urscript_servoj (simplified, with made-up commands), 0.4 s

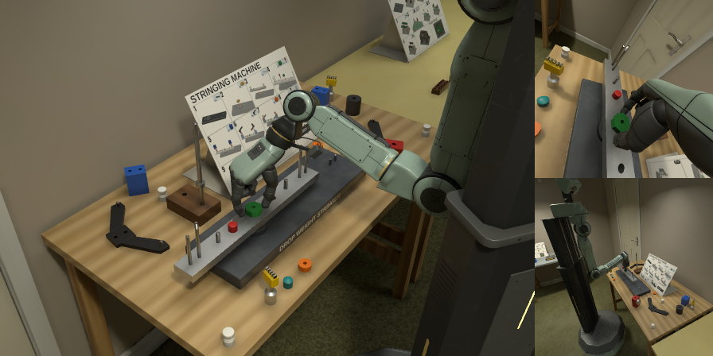R joints -39 -4 114 30 -88 -51, 316 336 103, 0 0 -100, -9 100 0, 26, tips 16 26 149, 24 88 150, 8 53 84, -13 50 75. Torso joints 704. Base. Camera -610 601 895, 77 -25 -59, -30 -95 1
servoj([-0.6786, -0.0716, 1.9971, 0.5236, -1.5303, -0.8948])
rq_move(198)
set_thumb([0.016, 0.026, 0.149])
set_index([0.024, 0.088, 0.150])
set_middle([0.008, 0.053, 0.084])
set_ring([-0.013, 0.050, 0.075])
set_torso([0.704])
set_base([0.000, 0.000, 0.0000])

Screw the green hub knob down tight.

rq_move(242)
set_thumb([-0.002, 0.040, 0.148])
set_index([0.041, 0.074, 0.150])
set_ring([-0.013, 0.050, 0.074])
set_base([0.000, 0.000, 0.0001])
